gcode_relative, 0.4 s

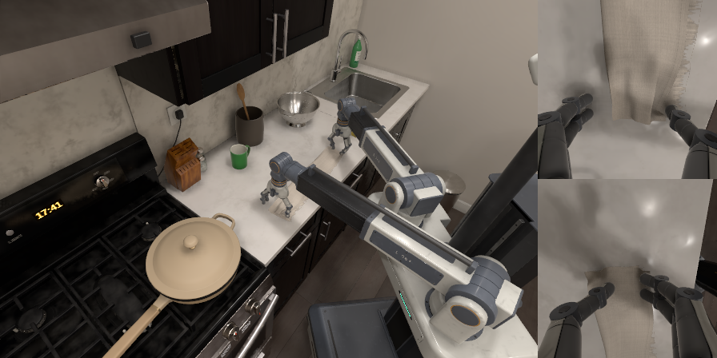R 119 -689 32, -2 2 -100, -70 71 3, 33, tips 0 -26 146, 12 25 147, -12 25 147. L 476 -346 20, 3 -4 -100, -71 70 -5, 99, tips 0 61 145, 12 -55 146, -12 -55 147. Camera 610 447 952, -9 -71 -69, -99 11 2

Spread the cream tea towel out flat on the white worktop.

T1 G91 G1 X0.5 Y0.4 Z11.5 A0.3 B-0.4 C0.0 S34.1
T2 G91 G1 X3.1 Y-1.9 Z1.3 A0.0 B0.0 C0.0 S97.8
T2 M100 (thumb) 0.0 -8.8 1.8
